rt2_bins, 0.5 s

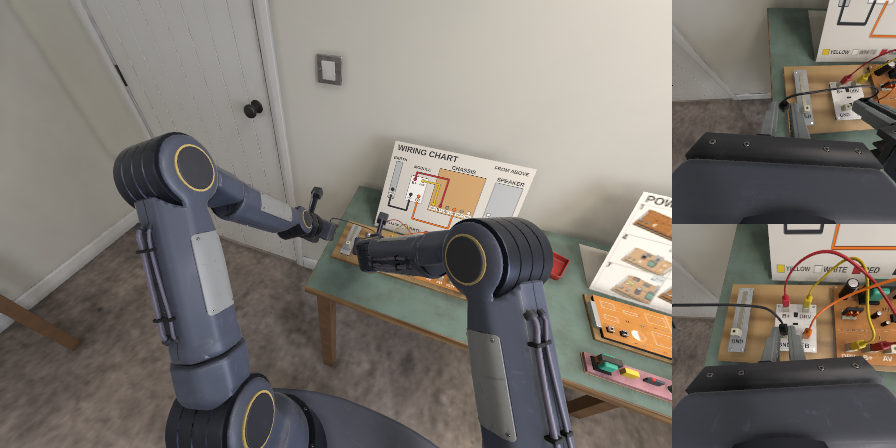R 594 110 78, 70 8 -71, 11 -99 0, 11. L 586 260 115, 70 -11 -71, -15 -99 0, 16. Base. Camera 48 31 735, 65 25 -72, 36 -93 0

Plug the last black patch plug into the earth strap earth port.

0 130 130 125 128 128 126 255 128 128 128 128 128 128 255 128 128 128
